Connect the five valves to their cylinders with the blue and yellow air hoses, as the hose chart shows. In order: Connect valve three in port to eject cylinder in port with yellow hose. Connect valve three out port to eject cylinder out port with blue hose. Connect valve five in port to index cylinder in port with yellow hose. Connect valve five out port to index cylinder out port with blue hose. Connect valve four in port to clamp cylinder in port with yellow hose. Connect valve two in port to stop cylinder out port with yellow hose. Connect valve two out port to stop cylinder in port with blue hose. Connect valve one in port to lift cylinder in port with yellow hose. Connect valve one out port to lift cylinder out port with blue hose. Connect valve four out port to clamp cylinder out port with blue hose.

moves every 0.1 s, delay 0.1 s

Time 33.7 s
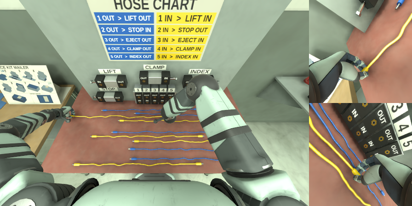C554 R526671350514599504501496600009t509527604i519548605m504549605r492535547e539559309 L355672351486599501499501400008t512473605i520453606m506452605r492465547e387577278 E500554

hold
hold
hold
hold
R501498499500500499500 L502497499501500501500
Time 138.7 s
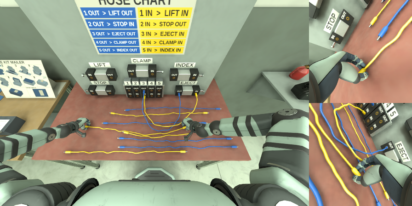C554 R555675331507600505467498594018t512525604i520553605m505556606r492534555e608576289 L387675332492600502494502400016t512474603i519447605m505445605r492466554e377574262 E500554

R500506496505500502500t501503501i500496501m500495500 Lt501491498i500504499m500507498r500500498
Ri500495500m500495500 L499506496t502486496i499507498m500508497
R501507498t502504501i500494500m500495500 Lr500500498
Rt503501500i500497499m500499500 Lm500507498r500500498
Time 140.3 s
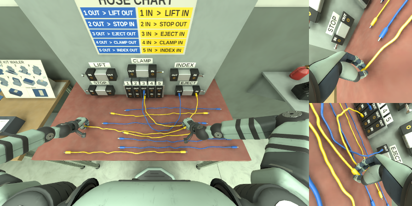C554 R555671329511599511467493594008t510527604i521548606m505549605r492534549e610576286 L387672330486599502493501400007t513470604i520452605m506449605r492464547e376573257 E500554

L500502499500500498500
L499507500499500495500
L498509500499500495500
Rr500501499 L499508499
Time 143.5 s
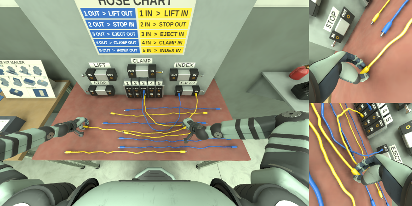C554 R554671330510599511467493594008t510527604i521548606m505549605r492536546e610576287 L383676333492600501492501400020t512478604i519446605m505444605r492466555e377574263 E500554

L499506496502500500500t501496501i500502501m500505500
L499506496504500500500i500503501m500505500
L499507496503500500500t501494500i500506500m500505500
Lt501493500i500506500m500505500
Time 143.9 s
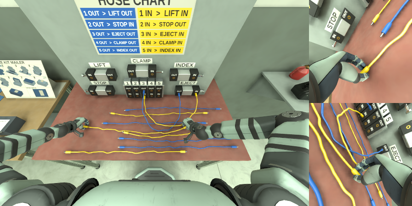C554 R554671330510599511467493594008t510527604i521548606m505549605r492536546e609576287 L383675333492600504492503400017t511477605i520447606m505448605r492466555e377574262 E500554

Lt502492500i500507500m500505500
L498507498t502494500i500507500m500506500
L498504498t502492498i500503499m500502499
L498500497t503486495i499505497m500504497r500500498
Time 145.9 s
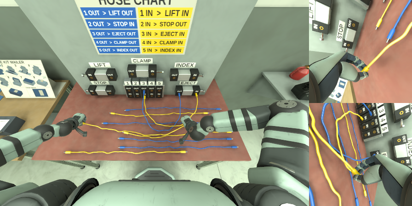C554 R551658328530593519464493593008t510528604i520548606m505549605r492536546e602570295 L388658331464593508490505401008t511473605i520453605m507452605r492464547e375572250 E500554

R501468503504492490500e483482510 L531470500500506510500
R505466503502488491500e512477490 L541470501500510507500e503491520
R509473503500487495500e535481472 L547473501500512503500
R510478503500487498500e544491462 L550476501499513501500
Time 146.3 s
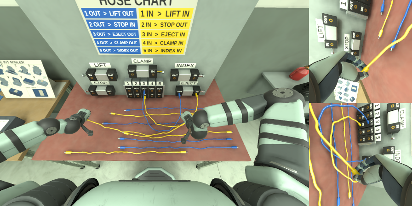C554 R552645329540587528452495587008t510528604i520548606m505549605r492536546e598563298 L401646332452587513480504402008t511473605i520453605m507452605r492464547e376570254 E500554

R509478504499486499500e542500458 L550476502499513500500
R509479505498485500500e536501457 L548477503499513500500
R508478506499484500500e529502460 L547478503499513500500
R508477506499483500500e522502464 L546479502499513499500
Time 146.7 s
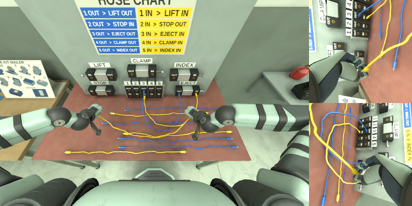C554 R555635331535587534434497575008t510528604i520548606m505549605r492536546e615560280 L422635334455586522460503408008t511473605i520453605m507452605r492464547e380562267 E500554

R510477506499482500500e517501468 L545479502499514499500
R510478505499482501500 L545479502499515500500
R509480504498482500500 L544479502499516500500
R508483504498482500500 L540481501498516500500
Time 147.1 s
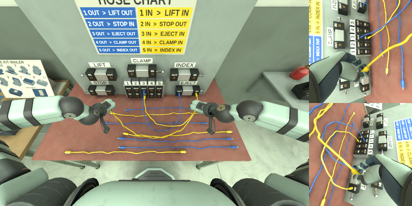C554 R559624335523588542415498552008t510528604i520548606m505549605r492536546e623560263 L445624335462587531439501421008t511473605i520453605m507452605r492464547e391550283 E500554

R506485504498483500500 L534483501498515499500
R505487503498485500500 L527486501499513499500
R503490502499488500500 L519490500500510500500
R502493501499492500500 L513493500500507500500
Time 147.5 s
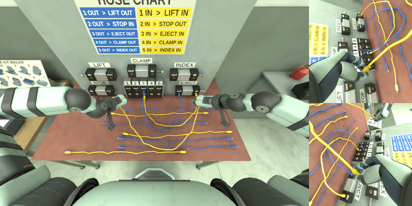C554 R562618337513589544405499530008t510528604i520548606m505549605r492536546e624560260 L459618336469588536423500436008t511473605i520453605m507452605r492464547e395545286 E500554

R501496499 Lt503476490i498510496r500499499
L501499499
L499499499500500499500
hold
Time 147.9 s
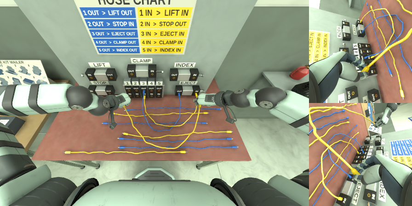C554 R562616337511589544403499525008t510528604i520548606m505549605r492536546e624560260 L462616336471588538421500439008t511473605i521453605m507452605r492463547e396545286 E500554

hold
L500500498
hold
R499500499
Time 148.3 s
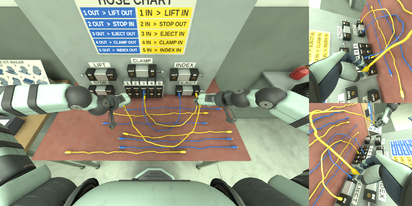C554 R562616337511589544403499525008t510528604i520548606m505549605r492536546e624560260 L462616336472588538421501439008t511473605i521453605m507452605r492463547e396545286 E500554

hold
R499500499
hold
hold
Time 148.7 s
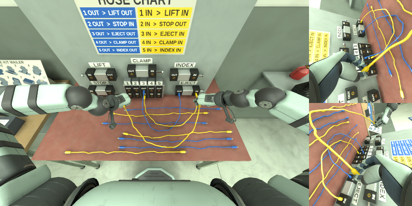C554 R562617337511589544403499525008t510528604i520548606m505549605r492536546e624560260 L462616336472588538421500439008t511473605i521453605m507452605r492463547e395545286 E500554

hold
Lt505476491
B505500500
B516500500
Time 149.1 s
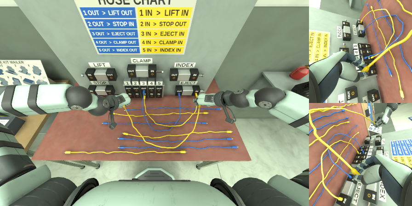C554 R562617337511589544403499525008t510528604i520548606m505549605r492536546e624560260 L462616336472588538421500439008t511473605i521453605m507452605r492463547e395545286 E500554

B527500500
B532500500
B530500500
B521500500
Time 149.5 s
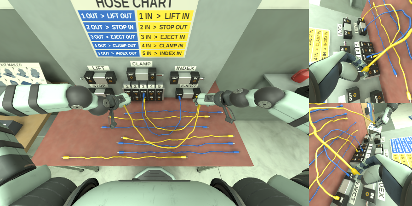C554 R562617338511589544403499525008t510528604i520548606m505549605r492536546e624559262 L462617337472588537421500439008t511473605i521453605m507452605r492463547e396545287 E500554

hold
hold
hold
hold
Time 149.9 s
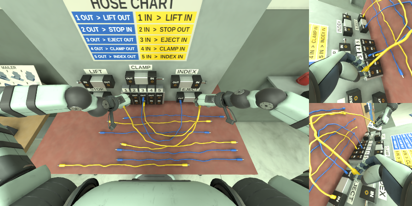C555 R562617336511589544403499525008t510528604i520548606m505549605r492536546e624560258 L462617335472588537421500439008t511473605i521453605m507452605r492463547e395545284 E500554

hold
hold
hold
hold
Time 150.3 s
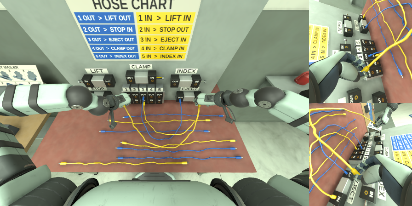C554 R562617337511589544403499525008t510528604i520548606m505549605r492536546e624559261 L462617337472588537421500439008t511473605i521453605m507452605r492463547e396545286 E500554

hold
hold
hold
hold
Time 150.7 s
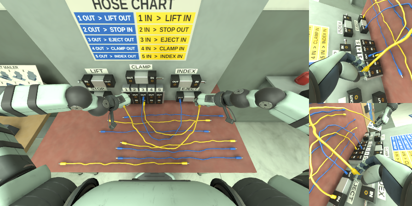C554 R562617337511589544403499525008t510528604i520548606m505549605r492536546e624560261 L462616336472588538421501439008t511473605i521453605m507452605r492463547e395545286 E500554

L501502500
R500498499500499500500 L507507499500503500500
R501497499500498500500 L515513499500507500500
R503495500500496500500 L524520500499510500500
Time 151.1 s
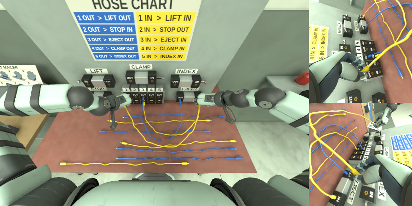C554 R562616337510589544403499524008t510528604i520548606m505549605r492536546e624559260 L464619336473588538419500442008t511473605i521453605m507452605r492463547e397547288 E500554

R503494501500495500500 L530525501499512500500
R503495501500495500500 L533528501499513499500
R503494501500495500500 L534530501499514499500
R503494501499495500500 L535531501500515500500
